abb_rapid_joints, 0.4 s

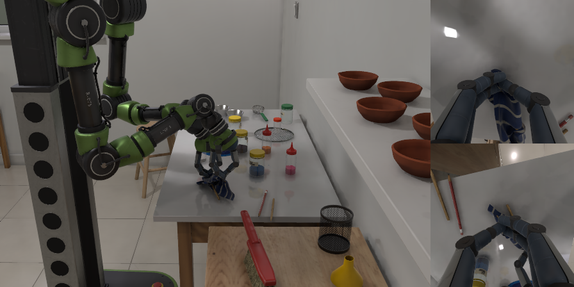R joints -34 -4 117 -24 -80 -145, 435 -33 97, 0 0 -100, -100 6 0, 0, tips 0 -3 141, 12 2 143, -12 6 145. L joints -31 -19 119 -26 -69 -139, 372 102 34, 0 0 -100, 99 15 0, 0, tips 0 3 141, 12 -2 143, -12 -8 145. Torso joints 618. Base. Camera 507 -1347 728, -7 93 -37, 100 7 -1
T_ROB_R: MoveAbsJ [-34.3,-4.0,116.7,-23.6,-79.9,-145.2], vmax, fine, tool0;
T_ROB_R: g_MoveTo 0.0;
T_ROB_R: Set_thumb [0.0,-2.9,141.5];
T_ROB_R: Set_index [11.5,1.9,143.5];
T_ROB_R: Set_middle [-11.5,6.4,145.4];
T_ROB_L: MoveAbsJ [-30.5,-19.1,119.5,-25.7,-69.2,-138.7], vmax, fine, tool0;
T_ROB_L: g_MoveTo 0.0;
T_ROB_L: Set_thumb [0.0,3.1,140.7];
T_ROB_L: Set_index [11.5,-2.3,142.7];
T_ROB_L: Set_middle [-11.5,-7.6,145.0];
Set_torso [617.7];
Set_base [0.0,0.0,0.0];

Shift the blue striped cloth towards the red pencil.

T_ROB_R: MoveAbsJ [-33.8,-2.3,114.9,-23.4,-79.5,-145.6], vmax, fine, tool0;
T_ROB_R: Set_thumb [0.0,10.6,134.1];
T_ROB_R: Set_index [11.5,-8.1,138.4];
T_ROB_R: Set_middle [-11.5,-7.8,138.7];
T_ROB_L: MoveAbsJ [-29.7,-18.7,119.1,-25.3,-69.0,-139.5], vmax, fine, tool0;
T_ROB_L: Set_thumb [0.0,-8.7,134.0];
T_ROB_L: Set_index [11.5,5.7,138.7];
T_ROB_L: Set_middle [-11.5,6.5,138.4];
Set_base [0.0,-0.1,0.0];
